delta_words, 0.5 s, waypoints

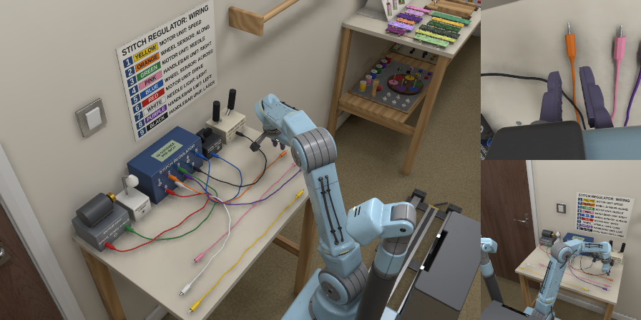R 121 1023 1208, 17 95 25, 82 1 -58, 20. Base. Camera 1939, 0 67 74, 100 1 0

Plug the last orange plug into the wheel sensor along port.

R right 17 down 51 away 11 cw 4 B500500500
